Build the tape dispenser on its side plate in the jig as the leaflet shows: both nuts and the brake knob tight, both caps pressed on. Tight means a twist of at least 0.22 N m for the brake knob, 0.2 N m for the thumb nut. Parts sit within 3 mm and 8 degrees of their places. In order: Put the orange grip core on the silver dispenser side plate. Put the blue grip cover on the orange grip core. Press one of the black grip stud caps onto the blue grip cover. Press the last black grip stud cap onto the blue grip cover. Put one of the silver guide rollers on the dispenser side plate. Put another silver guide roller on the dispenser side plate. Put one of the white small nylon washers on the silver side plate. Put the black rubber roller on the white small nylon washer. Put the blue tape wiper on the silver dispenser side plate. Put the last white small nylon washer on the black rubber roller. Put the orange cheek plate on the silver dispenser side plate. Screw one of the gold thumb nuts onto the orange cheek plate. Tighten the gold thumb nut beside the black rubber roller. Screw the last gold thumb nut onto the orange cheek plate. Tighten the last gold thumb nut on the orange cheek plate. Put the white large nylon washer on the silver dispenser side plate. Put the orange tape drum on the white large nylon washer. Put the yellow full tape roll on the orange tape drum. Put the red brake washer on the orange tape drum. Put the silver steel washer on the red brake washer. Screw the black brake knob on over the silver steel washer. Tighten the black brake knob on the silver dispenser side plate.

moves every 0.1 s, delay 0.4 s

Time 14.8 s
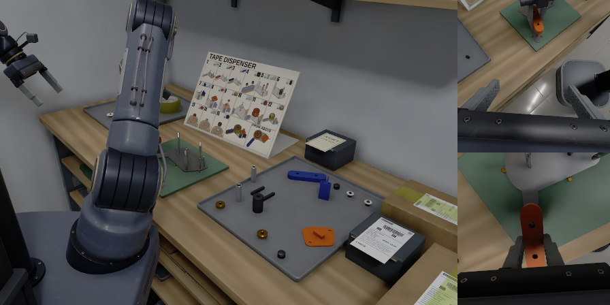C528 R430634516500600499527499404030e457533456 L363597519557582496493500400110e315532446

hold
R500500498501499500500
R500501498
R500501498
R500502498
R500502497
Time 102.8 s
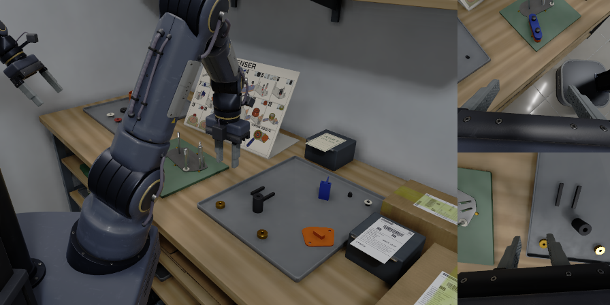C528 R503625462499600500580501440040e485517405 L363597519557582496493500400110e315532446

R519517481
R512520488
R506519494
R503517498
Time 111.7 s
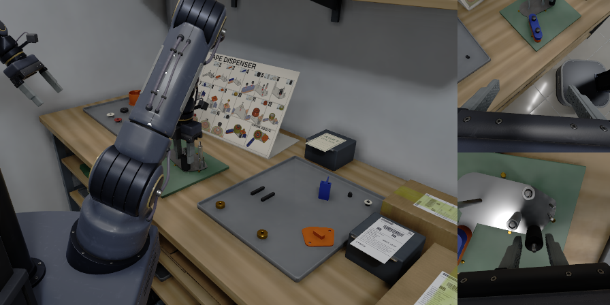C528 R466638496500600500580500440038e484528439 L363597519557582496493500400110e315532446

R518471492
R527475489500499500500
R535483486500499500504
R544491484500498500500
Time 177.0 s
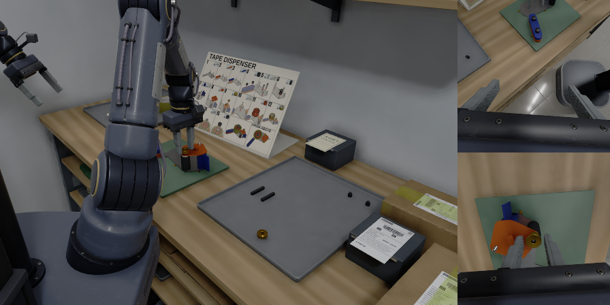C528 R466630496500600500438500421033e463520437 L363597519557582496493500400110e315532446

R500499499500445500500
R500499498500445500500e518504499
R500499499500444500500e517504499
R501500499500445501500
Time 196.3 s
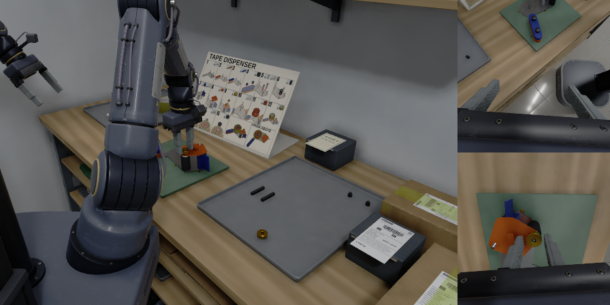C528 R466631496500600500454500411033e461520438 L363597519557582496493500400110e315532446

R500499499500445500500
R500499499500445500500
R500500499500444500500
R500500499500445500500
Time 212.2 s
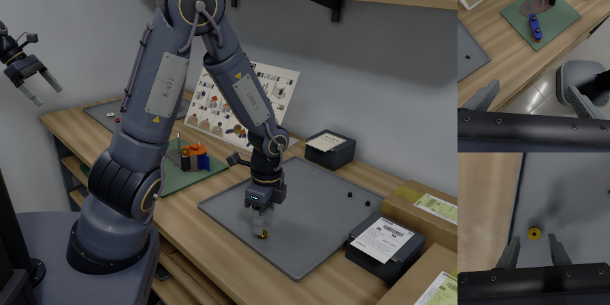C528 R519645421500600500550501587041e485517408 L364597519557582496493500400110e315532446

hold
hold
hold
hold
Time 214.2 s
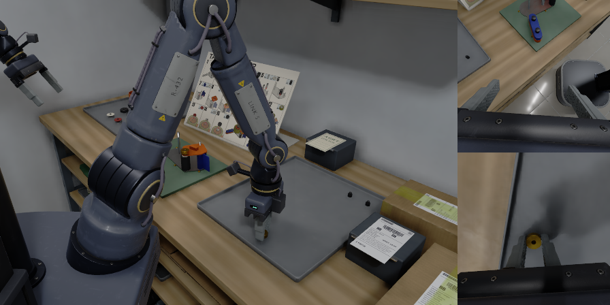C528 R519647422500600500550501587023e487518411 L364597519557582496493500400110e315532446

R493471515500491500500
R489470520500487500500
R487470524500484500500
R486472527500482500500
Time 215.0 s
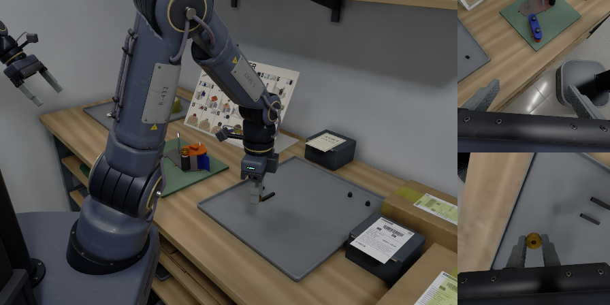C528 R513625435501600499523500597023e479514389 L363597519557582496493500400110e315532446

R485498527501482500500
R486498528500481500500
R486497529500481500500
R487497528501482501500
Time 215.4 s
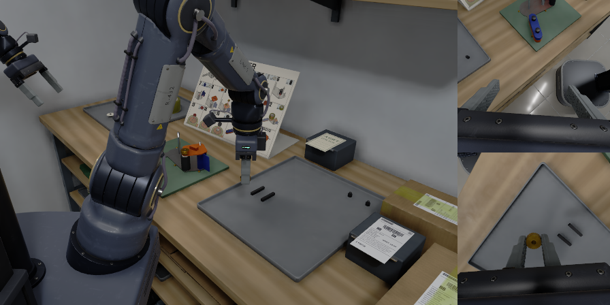C528 R508623446500600499500501600023e480514392 L364597519557582496493500400110e315532446

R488498527501482501500
R487500528500481500500
R485499529500482500500
R485498528501482500500
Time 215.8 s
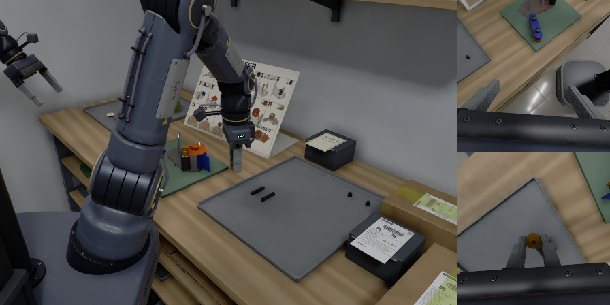C528 R502622459500600500470500595023e480514401 L363597519557582496493500400110e315532446

R485499528501482500500
R485499528500481500500
R486499528500482500500
R486499527501482500500
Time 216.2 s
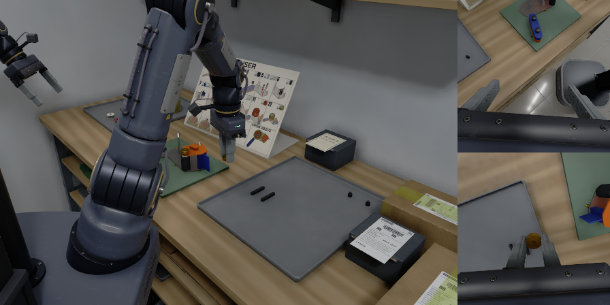C528 R496621470500600499449501586023e480515410 L363597519557582496493500400110e315532446

R486499526501482500500
R486499527500482500500e494506523
R486499527500482500500e493506524
R486499527500481500500
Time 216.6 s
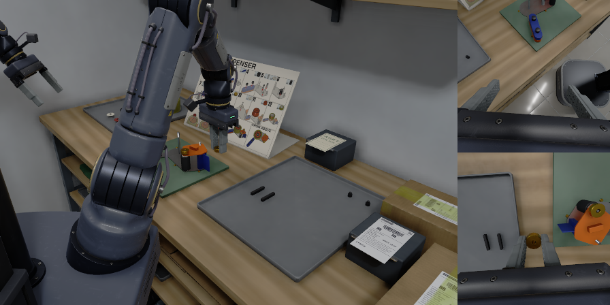C528 R491621482500600500428501569023e479517420 L363597519557582496493500400110e315532446

R487498526501481500500
R487497526501482500500
R486497525500483500500
R486498525500483500500
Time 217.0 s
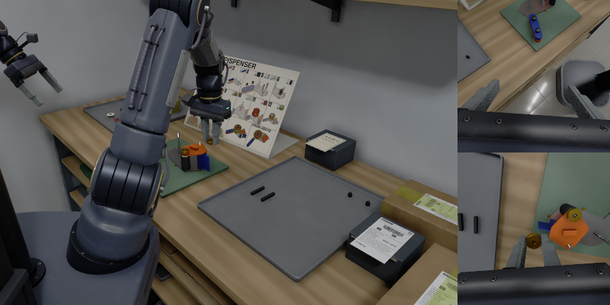C528 R485621494500600499412501547023e477519429 L363597519557582496493500400110e315532446

R489500520501486501500
R492502516501489501500e505510513
R495507509500494500500e507509510
R497510504500497500500e505508509
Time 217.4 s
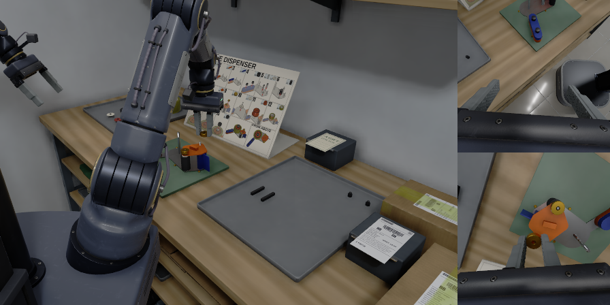C528 R478621506500600500402501520023e475523437 L363597519557582496493500400110e315532446

R498511501e504506506
R500509499e504505504
R500507499e505504504
R500504499e505504503
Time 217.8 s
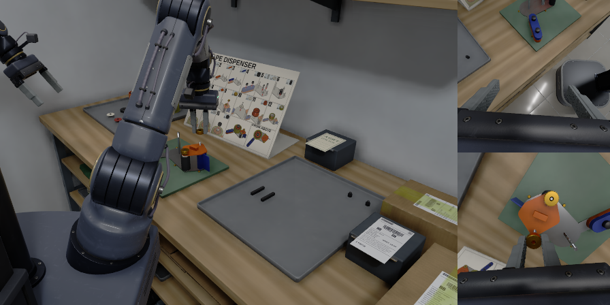C528 R477624510500600500401500512023e477526441 L363597519557582496493500400110e315532446

R499502499
hold
hold
hold
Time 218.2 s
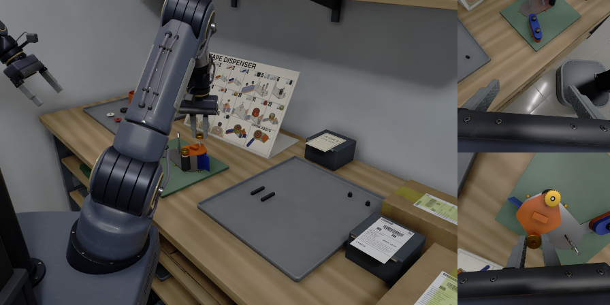C528 R476627510500600500401500512023e479528442 L363597519557582496493500400110e315532446

hold
R500500499
hold
R501502499
R501503500e504504503
R500504500e506505503
R500503499e506504502
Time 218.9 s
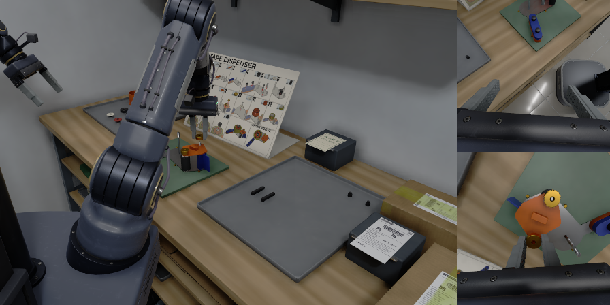C528 R476627510500600500401500512023e479528442 L363597519557582496493500400110e315532446

R500502499e503503502
R500501499e501502502
R500502499
R500502498
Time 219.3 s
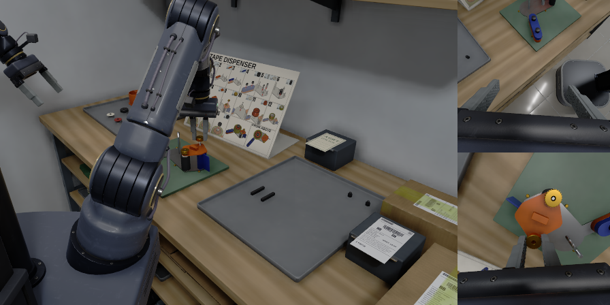C528 R477629510500600500401500512023e481530443 L363597519557582496493500400110e315532446

R499502499
R499502499
R500502499
hold
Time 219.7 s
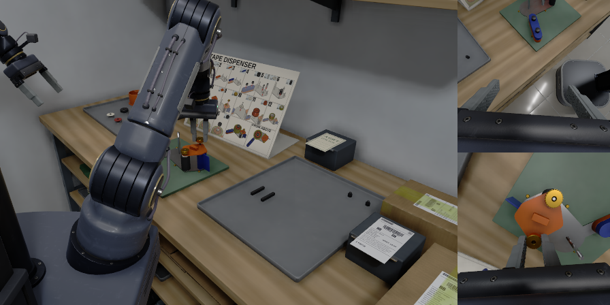C528 R477630510500600500401500512023e482530443 L363597519557582496493500400110e315532446

hold
R500499499
hold
hold
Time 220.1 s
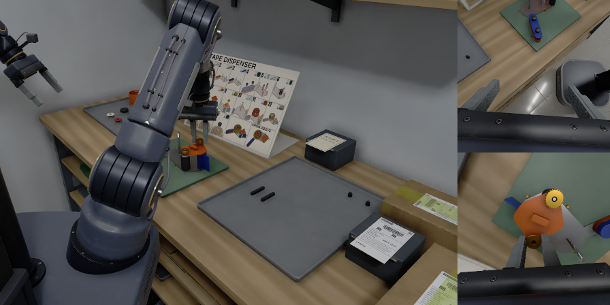C528 R477631510500600500401500512023e482530444 L363597519557582496493500400110e315532446

R500499499500508500500
R500499499500518500500
R500499499500530500500
R500499500500538499500
R500500500500541499500
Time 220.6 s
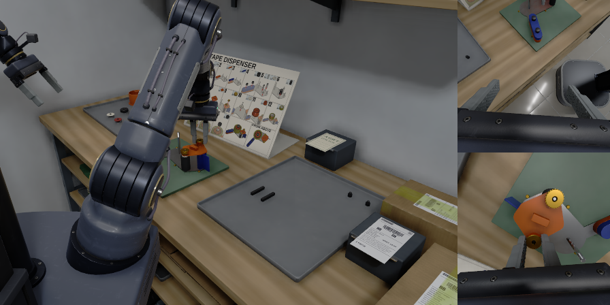C528 R477631510500600500401500516023e482530444 L363597519557582496493500400110e315532446

R500500500500543499500
R500500499500543500500
R500500499500542500500
R500500499500543499500
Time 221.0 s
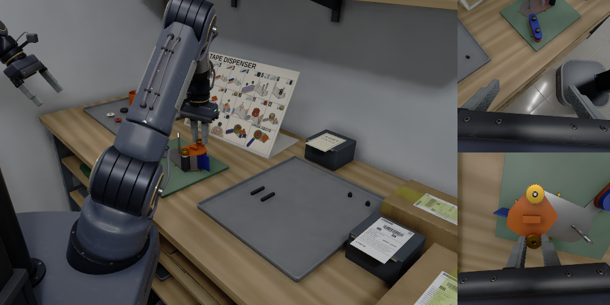C528 R477631510500600500421500561023e478529445 L363597519557582496493500400110e315532446

R500500500500543500500
R500500500500543500500e486499505
R500500500500543500500e485499505
R501500499500542500500e486499504
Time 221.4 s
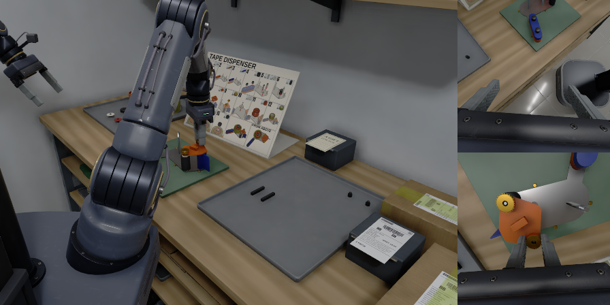C528 R477631510500600500479500598023e474528445 L363597519557582496493500400110e315532446

R501500499500542500500
R501500499500544499500
R501500499500543499500
R501501499500543500500
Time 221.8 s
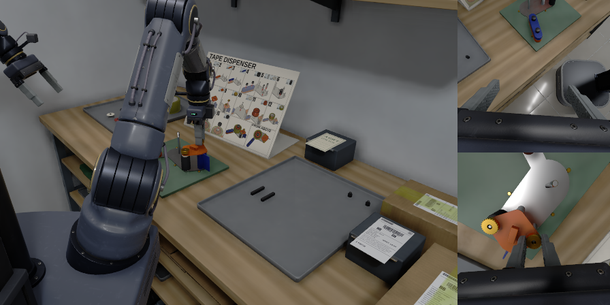C528 R477631511500600500540500592023e469528447 L363597519557582496493500400110e315532446

R501501499500543500500
R501501499500543500500
R501500499500542500500
R501500499500543500500
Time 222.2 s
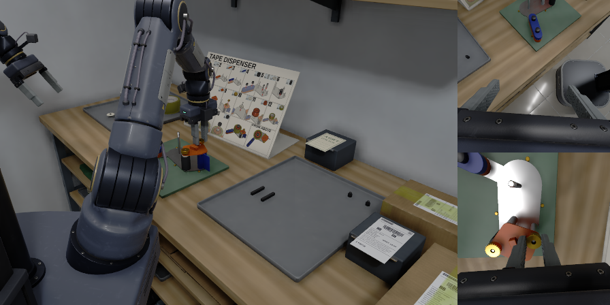C528 R477631511500600500586500551023e464527448 L363597519557582496493500400110e315532446

R500500499500543500500e482503506
R500500499500544500500
R500501500500542500500
R500500499500542500500
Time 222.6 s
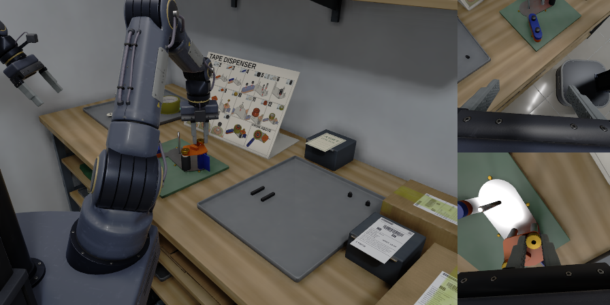C528 R477631511499600500600501500023e459527449 L363597519557582496493500400110e315532446

R500500499500542500500
R500500499500543500500
R501500499500543500500
R501500499500543500500
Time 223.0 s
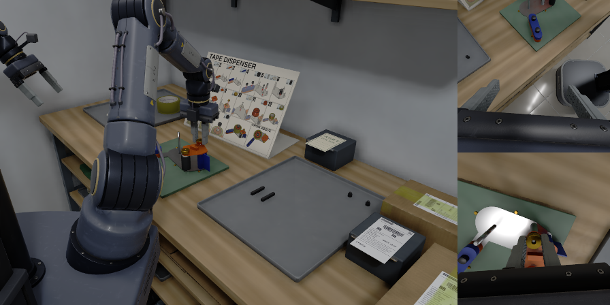C528 R477631511500600500582500442023e452528451 L363597519557582496493500400110e315532446

R501500499500543500500e481508507
R501501499500542500500
R501501498500543500500
R501500499500543500500
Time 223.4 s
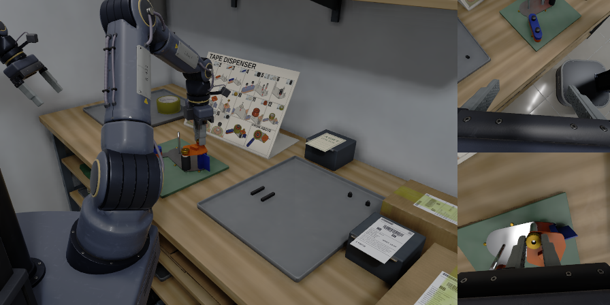C528 R477631511500600500525500403023e445530452 L363597519557582496493500400110e315532446

R501500499500542500500
R501500499500542500500
R501500499500543500500
R501500499499542500500e483514507
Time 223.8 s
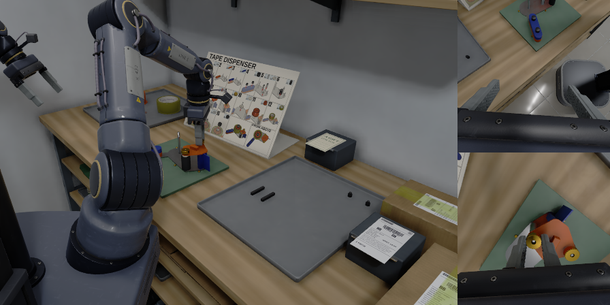C528 R477631511500600500471500404023e438533455 L363597519557582496493500400110e315532446

R500500499499543500500
R500501499500543499500
R500501499500541500500
R500501499500533500500
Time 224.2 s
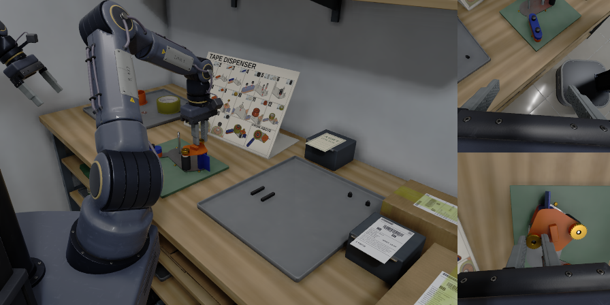C528 R477631511500600500421500439023e432537457 L363597519557582496493500400110e315532446

R501501499500525500500
R501501499500513500500
R500501499500505500500
hold
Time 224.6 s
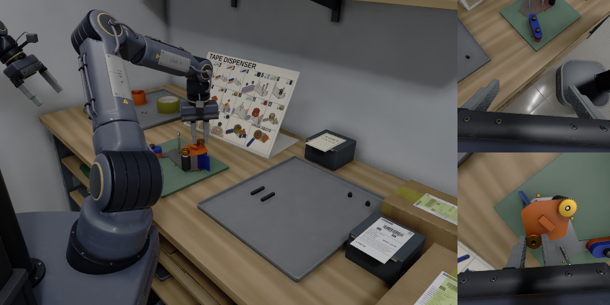C528 R477631511500600500400500491023e427541459 L363597519557582496493500400110e315532446

hold
R500501499500499500515
R500501499500499500509
hold
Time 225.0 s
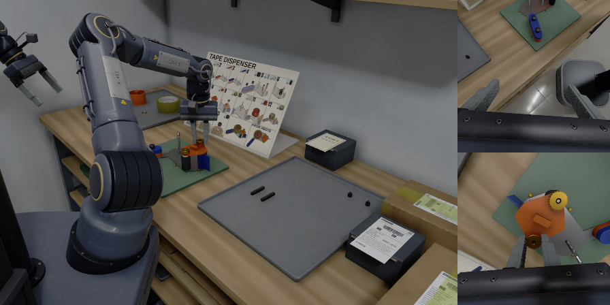C528 R477631511500600500400500504023e426542459 L363597519557582496493500400110e315532446

hold
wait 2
R501499499500499500500
R500496499500496500500
R500493499500489500500
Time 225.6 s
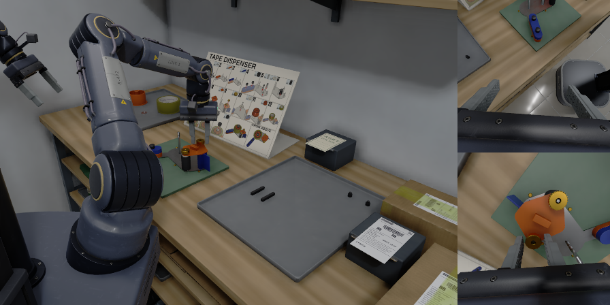C528 R477632511500600500400500503032e426542459 L363597519557582496493500400110e315532446

R500494499500476500500
R501497498500463500500e510492497
R501499498500453500500e513490496
R500500498500447500500e516488496
R501500499500445500500e519488495
